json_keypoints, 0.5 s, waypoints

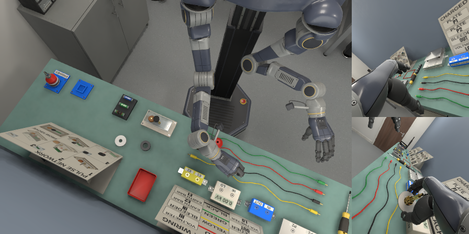R 568 71 101, 14 35 -93, 35 86 37, 49, tips 15 13 124, 24 78 125, 6 76 125, -10 43 56, -22 42 51. L 431 352 191, 46 19 -87, -80 -32 -50, 96, tips 15 12 123, 21 -106 124, 4 -106 125, -13 -107 122, -28 -104 102. Base. Camera 768 -118 1181, -33 -9 -94, -23 97 -2
{"right": {"points": [550.3, 29.6, 212.7, 555.5, 41.2, 88.4, 579.5, 100.9, 114.4], "thumb": [14.9, 12.6, 124.2], "index": [23.7, 78.0, 125.4], "middle": [6.0, 76.0, 125.1], "ring": [-10.4, 43.2, 56.1], "little": [-22.0, 41.9, 51.0]}, "left": {"points": [375.6, 329.7, 295.2, 384.7, 333.1, 162.3, 477.9, 370.8, 220.3], "thumb": [15.0, 12.0, 123.1], "index": [21.1, -105.7, 124.2], "middle": [4.0, -106.2, 125.3], "ring": [-12.6, -106.9, 121.5], "little": [-28.2, -104.4, 102.2]}, "base": [0.0, 0.0, 0.000]}

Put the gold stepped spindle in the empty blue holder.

{"right": {"points": [496.9, -141.4, 234.3, 515.0, -120.7, 114.4, 547.8, -84.4, 138.0], "thumb": [15.9, 29.1, 122.2], "index": [22.9, 69.7, 124.3], "middle": [6.3, 69.7, 124.0], "ring": [-10.2, 43.2, 55.9], "little": [-21.4, 41.2, 51.2]}, "left": {"points": [375.3, 329.2, 295.5, 384.4, 332.7, 162.6, 477.5, 370.3, 220.6]}, "base": [0.1, 0.0, 0.000]}
